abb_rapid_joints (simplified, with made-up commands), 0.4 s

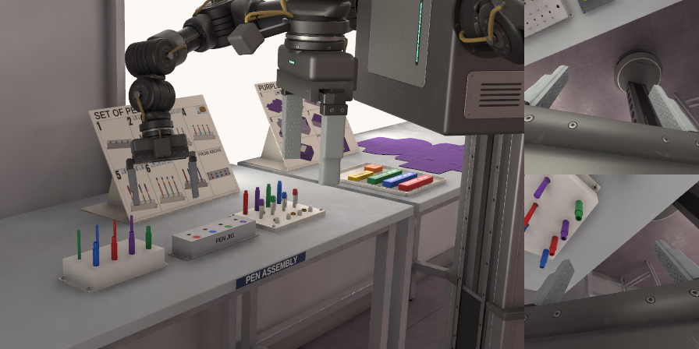R joints 74 56 -93 99 -65 8 42, 462 -330 1022, -8 35 -93, -100 0 8, 110. L joints -31 134 26 119 -60 25 148, 435 414 1271, 0 0 -100, 0 -100 0, 110. Torso joints 937. Base. Camera 730 1197 1465, -29 -93 -25, -96 29 3
T_ROB_R: MoveAbsJ [74.3,56.4,-93.4,99.0,-64.7,7.6,42.0], v10, fine, tool0;
T_ROB_R: g_MoveTo 110.0;
T_ROB_L: MoveAbsJ [-30.7,133.9,25.9,119.1,-59.8,25.3,147.7], v10, fine, tool0;
T_ROB_L: g_MoveTo 110.0;
Set_torso [936.9];
Set_base [0.0,0.0,0.0];

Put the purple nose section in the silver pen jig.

T_ROB_R: MoveAbsJ [91.0,44.9,-111.2,97.2,-65.7,4.1,26.9], v200, fine, tool0;
T_ROB_L: MoveAbsJ [-30.6,133.9,25.9,119.2,-59.8,25.5,147.8], v10, fine, tool0;
Set_base [0.1,0.0,0.0];
